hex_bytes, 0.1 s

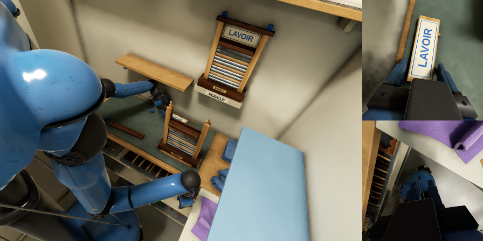R 121 794 272, 0 100 0, 21 0 -98, 26. L 33 798 859, 57 77 -29, -44 0 -90, 71. Base. Camera 1696, 11 70 70, 99 -15 0

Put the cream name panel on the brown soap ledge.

800800800800800800B868008008008008008003F4800800800
